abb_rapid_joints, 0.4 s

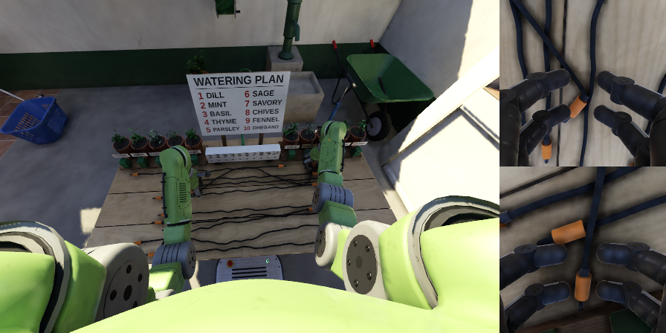R joints 20 16 33 47 136 125 44, 536 -363 8, -8 3 -100, 31 95 0, 22, tips 19 -19 130, 18 19 130, -18 19 130, -18 -19 130. L joints 5 -20 47 84 124 145 123, 431 220 46, 0 -2 -100, -100 -9 0, 22, tips 18 19 146, 18 -19 147, -18 -19 146, -18 19 146. Torso joints 725. Base. Camera 102 -5 757, 53 -3 -85, -6 -100 0
T_ROB_R: MoveAbsJ [20.0,16.4,32.6,46.6,136.1,125.1,43.9], vmax, fine, tool0;
T_ROB_R: g_MoveTo 21.6;
T_ROB_R: Set_thumb [18.6,-18.9,130.5];
T_ROB_R: Set_index [18.4,18.6,130.2];
T_ROB_R: Set_middle [-18.4,18.7,130.3];
T_ROB_R: Set_ring [-18.4,-18.8,130.2];
T_ROB_L: MoveAbsJ [4.6,-20.0,47.4,84.1,123.5,145.0,123.1], vmax, fine, tool0;
T_ROB_L: g_MoveTo 22.0;
T_ROB_L: Set_thumb [18.1,18.9,146.2];
T_ROB_L: Set_index [18.4,-19.1,146.6];
T_ROB_L: Set_middle [-18.4,-19.1,146.2];
T_ROB_L: Set_ring [-18.4,18.9,146.4];
Set_torso [724.6];
Set_base [0.0,0.0,0.0];

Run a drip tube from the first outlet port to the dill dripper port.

T_ROB_R: MoveAbsJ [20.0,16.2,32.5,46.8,136.2,124.9,44.1], vmax, fine, tool0;
T_ROB_R: g_MoveTo 21.2;
T_ROB_R: Set_index [18.4,18.9,130.3];
T_ROB_R: Set_middle [-18.4,19.0,130.4];
T_ROB_R: Set_ring [-18.4,-19.1,130.3];
T_ROB_L: g_MoveTo 22.1;
T_ROB_L: Set_thumb [18.1,19.0,146.2];
T_ROB_L: Set_index [18.4,-19.2,146.5];
T_ROB_L: Set_middle [-18.4,-19.2,146.2];
T_ROB_L: Set_ring [-18.4,19.1,146.3];
